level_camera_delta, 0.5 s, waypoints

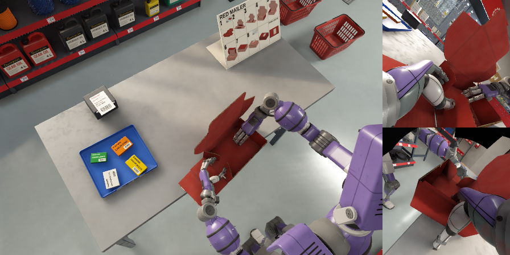R 344 1220 550, -4 100 -2, -72 -4 -70, 96, tips 15 -12 123, 21 104 125, 4 106 126, -12 107 122. L 195 1190 389, 69 17 70, 71 0 -70, 51, tips 15 -14 124, 21 -80 126, 4 -81 125, -12 -81 122. Base. Camera 1235, 5 90 43, 100 -6 0

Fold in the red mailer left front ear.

R500510499502500496500t500500500i500502500m498501501r500499500 L500501501500500500501t500501500i500500500m500501500r500500500 B500500500
